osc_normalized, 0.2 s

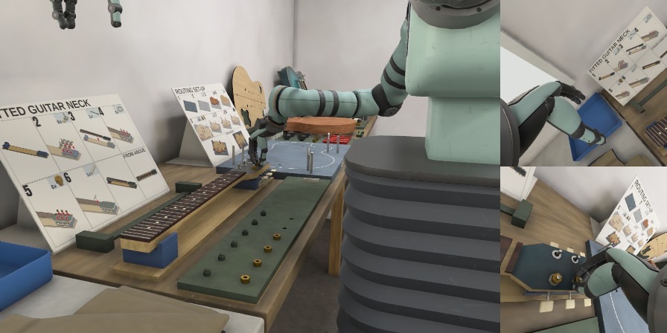R 440 -325 58, 0 2 -100, 82 -57 -1, 5, tips 12 29 104, 20 48 105, 5 47 104. L 501 254 389, 0 0 -100, -100 0 0, 70, tips 12 2 105, 18 -80 105, 3 -81 105. Base. Camera 77 774 329, 32 -92 -24, -94 -33 0

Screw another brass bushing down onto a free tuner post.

[0.003, -0.002, 0.005, 0.003, 0.004, -0.642, 1.00, 0.006, 0.003, 0.009, 0.000, 0.000, 0.000, 0.000, 0.000, 0.000, 0.000, 0.000, 0.000, 0.000, 0.000, 0.000, -0.73, 0.000, 0.000, 0.000, 0.000, 0.000, 0.000, 0.000, 0.000, 0.000, 0.000, 0.000, 0.000]
